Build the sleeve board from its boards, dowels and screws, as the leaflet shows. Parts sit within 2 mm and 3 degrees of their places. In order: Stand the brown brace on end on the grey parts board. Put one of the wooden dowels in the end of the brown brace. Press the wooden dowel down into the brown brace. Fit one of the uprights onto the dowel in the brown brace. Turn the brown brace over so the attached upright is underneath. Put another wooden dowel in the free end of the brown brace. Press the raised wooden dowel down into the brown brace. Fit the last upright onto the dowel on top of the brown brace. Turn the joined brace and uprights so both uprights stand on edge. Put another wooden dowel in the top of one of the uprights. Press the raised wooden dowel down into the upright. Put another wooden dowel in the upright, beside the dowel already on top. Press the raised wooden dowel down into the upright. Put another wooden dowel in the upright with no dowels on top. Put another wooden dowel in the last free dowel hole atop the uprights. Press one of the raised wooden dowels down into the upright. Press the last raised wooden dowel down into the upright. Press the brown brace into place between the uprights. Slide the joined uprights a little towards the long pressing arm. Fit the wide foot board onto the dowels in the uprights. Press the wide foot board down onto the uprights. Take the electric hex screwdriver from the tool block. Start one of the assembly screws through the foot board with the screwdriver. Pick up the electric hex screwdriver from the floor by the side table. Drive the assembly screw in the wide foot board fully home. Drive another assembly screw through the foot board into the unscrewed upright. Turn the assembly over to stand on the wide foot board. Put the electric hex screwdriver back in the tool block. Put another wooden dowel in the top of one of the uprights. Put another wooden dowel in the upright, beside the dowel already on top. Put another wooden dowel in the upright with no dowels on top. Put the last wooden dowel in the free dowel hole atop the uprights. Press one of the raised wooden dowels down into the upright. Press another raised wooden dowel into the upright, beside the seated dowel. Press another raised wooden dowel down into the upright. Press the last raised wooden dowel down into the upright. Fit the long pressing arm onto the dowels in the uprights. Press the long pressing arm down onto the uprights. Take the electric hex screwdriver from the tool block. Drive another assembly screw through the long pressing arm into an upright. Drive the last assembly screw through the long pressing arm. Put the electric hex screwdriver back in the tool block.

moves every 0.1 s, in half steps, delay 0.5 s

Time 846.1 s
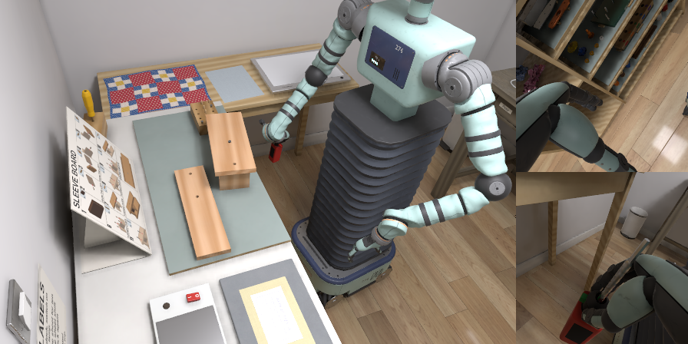C545 R534804601477589540591505542022t513521604i520554605m505558605e566719609 L601789445529595510594470514081t512510603i518413605m504410605e675701444

R499456487500536500500 L490444506518486515500
R499456487502536499500e499496494 L491442505518486515500
R497458488502536499500e482488517 L490442503517486513500
R495458487500536500500e467480543 L489444504517488513500
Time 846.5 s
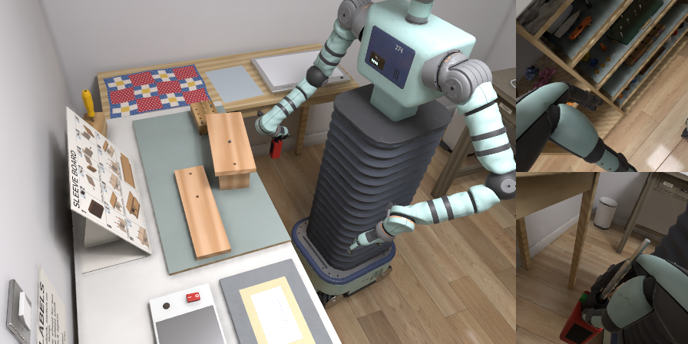C545 R533794598490589545599505512022t513521604i520554605m505558605e568720608 L598776446517595525595478521081t512510603i518413605m504410605e679695441

R496458489500536500500e460474558 L487446505518488515500
R497456490500538500500e459468561 L490442506518486515500
R498456489499538498500e463466556 L490442506517486513500
R498452485499536498500e465464551 L489444504517486513500
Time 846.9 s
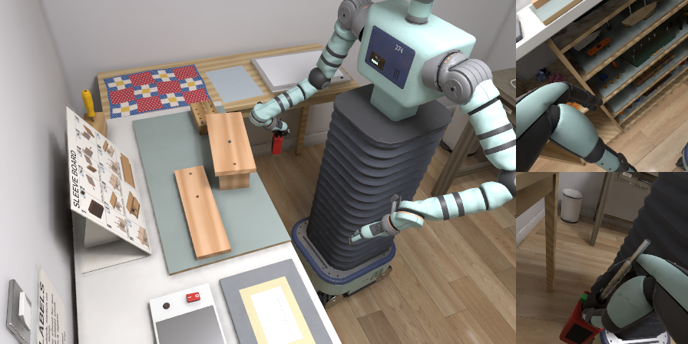C545 R532786596501589546599505488022t513521604i520554605m505558605e568719608 L596765447504593537595485528081t512510603i518413605m504410605e684689438

R498448480499536498500t501520494i498490497m500488495e467462550 L487446505518486515500
R497442479499538498500 L487446505518488515500
R497436479499538498500 L489444504516488516500
R496428474499538498500 L491446505515486514500
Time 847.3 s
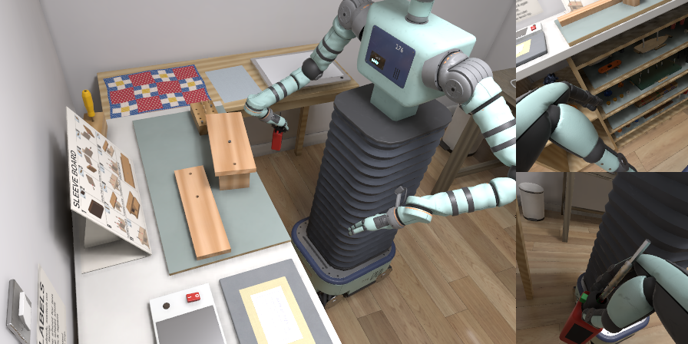C545 R531776592515589544590506458022t513521604i520554605m505558605e560713620 L592751448489586550593491537081t512510603i518413605m504410605e687683437

R493424469500538500500 L491446505517486513500
R492422467499538498500 L490446506518486515500
R493420465499538498500 L488446507518486515500
R492422463499536498500t503521494m500489496 L483446507518488515500
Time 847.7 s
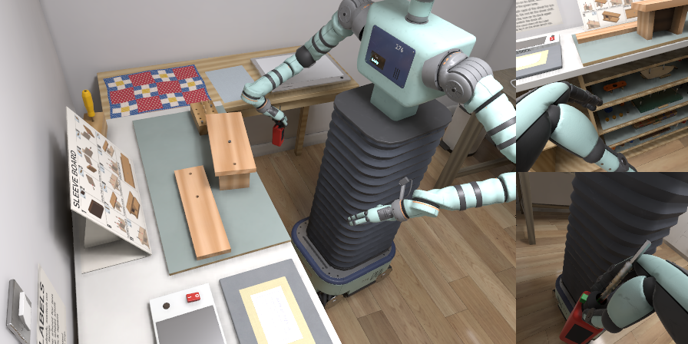C545 R531765588525589539577506437022t512521604i519554605m505558605e555706630 L589740448476578558590495544081t512510603i518413605m504410605e690679436

R490422464499538498500e492482514 L480448509518488515500e507512512
R491422466500538500500 L470448513515486514500
R494422466500536500500 L462450518515486514500
R493422465499536498500 L457454521514488512500
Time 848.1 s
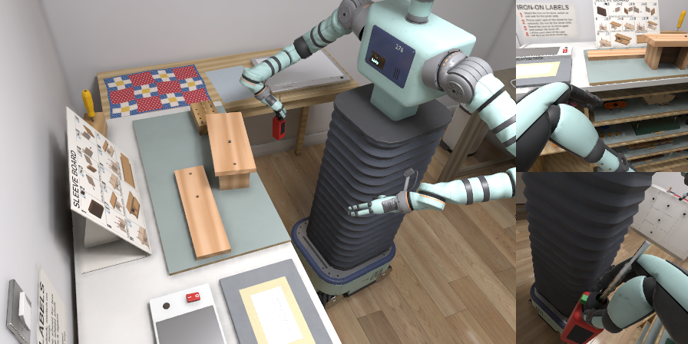C545 R529749581535589530557506418022t512521604i519553605m505557605e552700636 L586728449461567564585498553081t512510603i518413605m504410605e693676437

R490422459497538499500 L451460524513490511500
R488424452497538499500e483490494 L447464524513490511500
R484428442499536498500 L445468525511492510500
R479432429500532500500 L442470524510492508500
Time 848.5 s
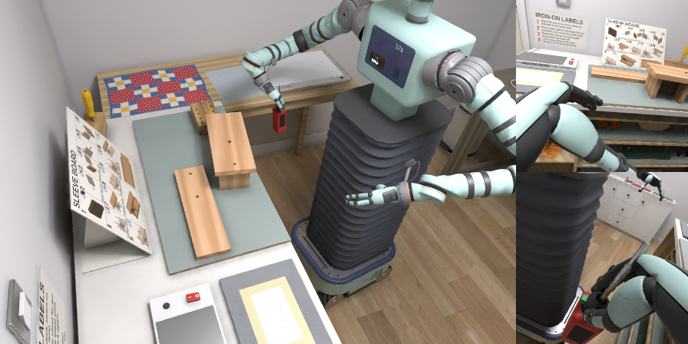C545 R527732574541589519531506405022t512521604i519553605m506558605e549695640 L580717451449554567579500561081t512510603i518413605m504410605e694682441

R472438421500530500500 L442472524510492508500
R468450417498528501500e453496444 L444472523510492508500
R466458414498524501500t504521493 L445472525510492508500
R468458410498522501500 L446470527510492508500
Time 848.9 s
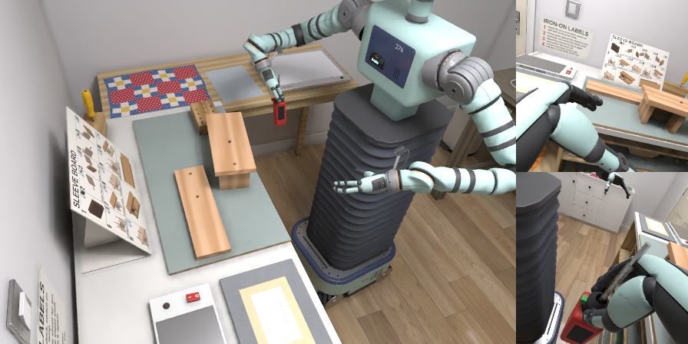C545 R525715564546589506503505400022t512521604i519553605m506558605e545692639 L569708456439542567574499567081t512510603i518413605m504410605e685699450

R469460407498522501500 L446470527510492508500
R469460407498522501500e461492421 L444470528510490508500
R468460410498522501500 L444470528510490508500
R471462411499524503500 L443470526511492510500
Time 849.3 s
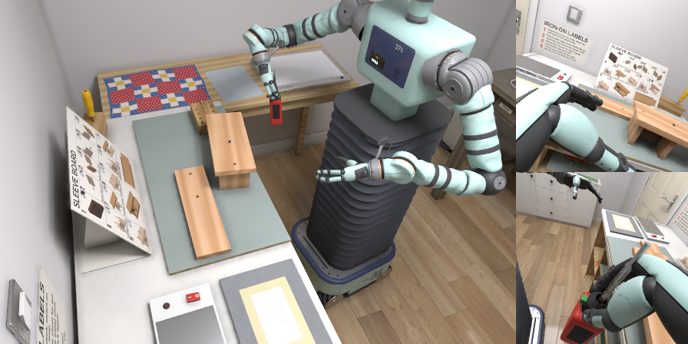C545 R518704546546589496481506402022t512521604i519553605m506558605e533689627 L556702461433533566570499571081t512510603i518413605m504410605e671712458

R471462411499524503500 L443470526511492510500e433510532
R472464412499522503500 L444472528509492507500e439502515
R474466416499522503500 L444476528509494507500e441498507
R474468425499520503500 L444484531506494506500e442496504
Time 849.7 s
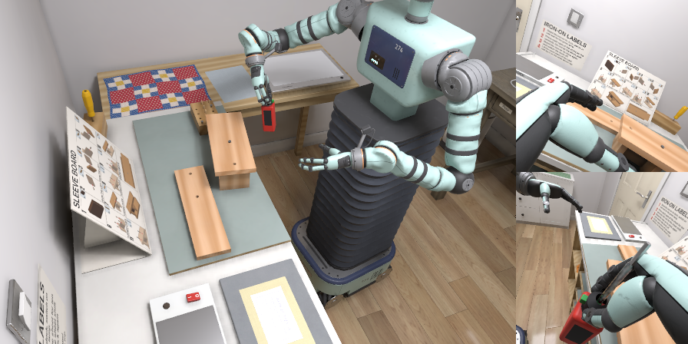C545 R510694523545588488464506407022t513521604i519554605m506558605e524686610 L541695468426523563565497576081t512510603i518413605m504410605e654720469

R480472438498516504500 L443490533505496504500e444494503
R486480457498512504500 L442490536505496504500e443490501
R493486476 L441494537e443486498
R499492491500504500500 L444498540e447484496
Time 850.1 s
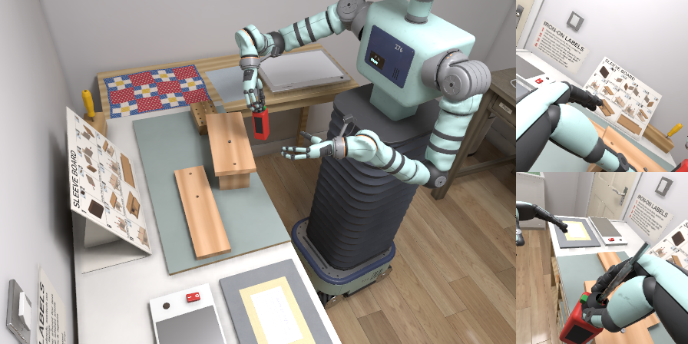C545 R504688505543588482450506414022t513521604i519554605m506557605e519680592 L529690473422514561561495579081t512510603i518413605m504410605e640721473

R502496499500502500500 L452502537e453484495
L459504529e459486494
L468502521e468488493
L483500515e480490493
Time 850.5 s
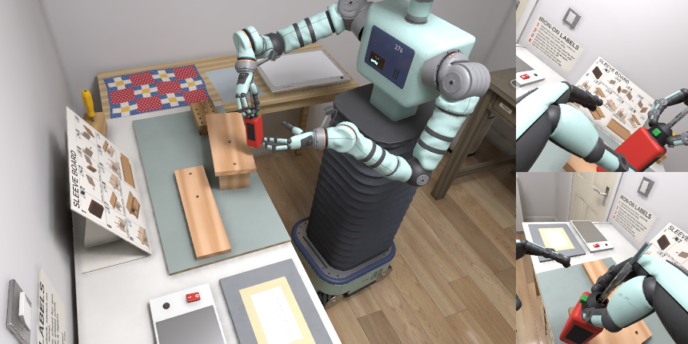C545 R500683493540589476441505419022t513521604i519554605m506557605e517676583 L513688481420509559559494581081t512510603i518413605m504410605e628719473

L493498509
Le493496495
R503494501
hold
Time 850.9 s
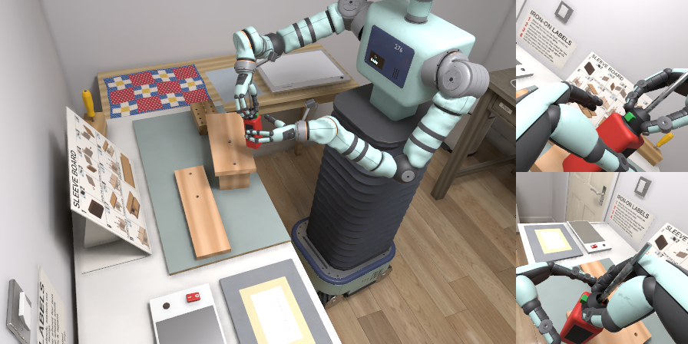C545 R500683492540589476440505420022t513521604i519554605m506557605e517676583 L503690487420509559559494581081t512510603i518413605m504410605e619716473

hold
L503498501
hold
R504494500
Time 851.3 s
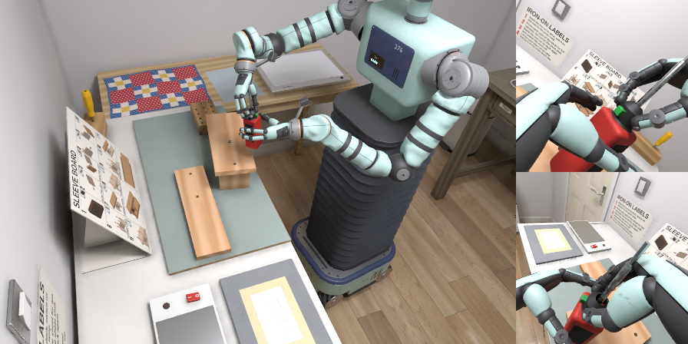C545 R500683492540589476440505420022t513521604i519554605m506557605e517676583 L502690489420509559559494581081t512510603i518413605m504410605e617715472

hold
hold
Lt500499500i500501500m500502500
Rt501520493i499491497m499489495 Lt500495501i500505500m500505500
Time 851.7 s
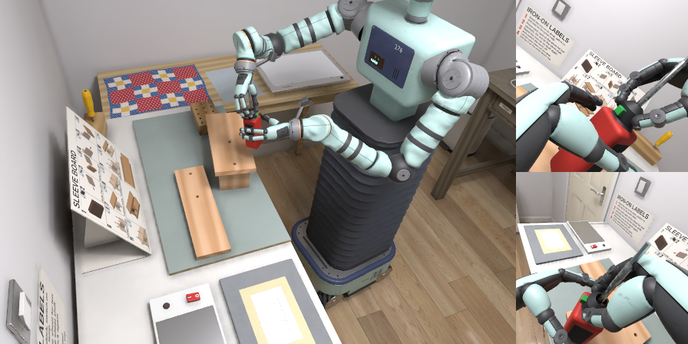C545 R499683492540589476440505420022t513521604i519554605m506557605e517676583 L502690489420510559559494581081t512510603i518413605m504410605e617715472

Lt500496501i500504500m500506500
Lt500492501i500501499m500506500
Lm500506500
Li500497498m500506500
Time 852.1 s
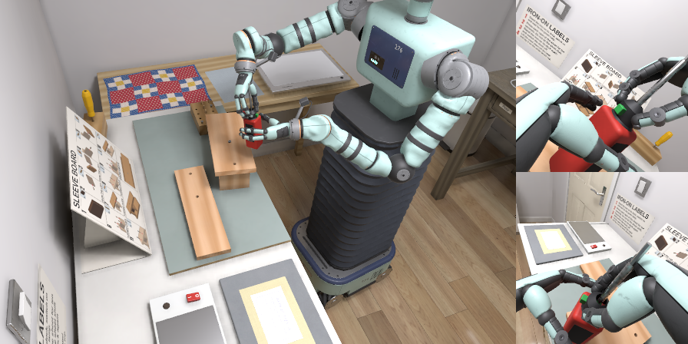C545 R500683492540589476440505420022t513521604i519554605m506557605e517676583 L502690489420510559559494581081t512510603i518413605m504410605e617715472

Lt500496500i500494498m500506500
Lt500496500i500492498m500505500
Lt500496500m500505500
Lt500496499m500505500
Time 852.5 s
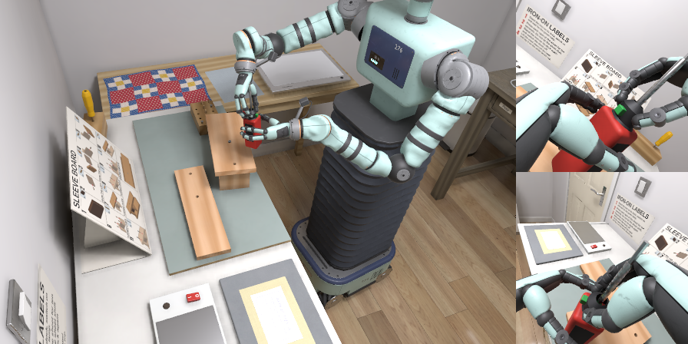C545 R500683492540589476440505420022t512521604i519553605m505558605e517676583 L502690489420510559559494581073t512504605i517421607m504417605e617715472

Lt500496500m500505500
Lt500496500m500505500
Lt500495500m500505500
Lm500505500
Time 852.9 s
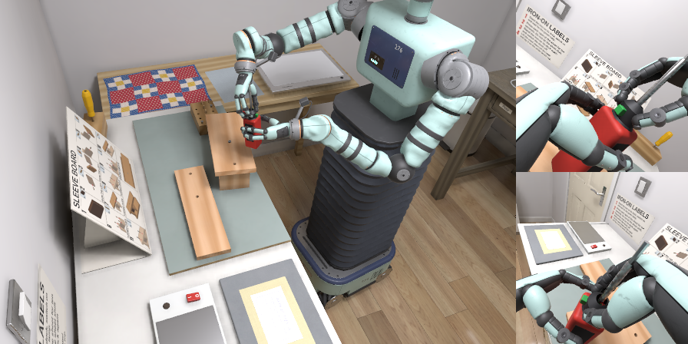C545 R500683492540589476440505420022t512521604i519553605m505558605e517676583 L502690489420510559559494581066t512498605i517417606m504423605e617715472

Lt500496500m499505500
Lt500496500m499505500
Lt500496500m500505500
Lt500501500m500505500
